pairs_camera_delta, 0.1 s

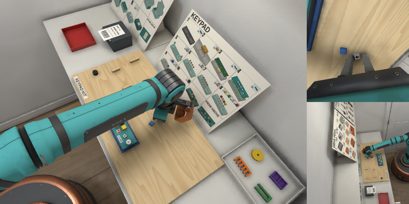R 29 59 752, -7 48 88, 27 -84 47, 28. Camera 721, 7 -48 -87

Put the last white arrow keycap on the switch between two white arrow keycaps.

position x=+0 y=+0 z=+0 grip=-28
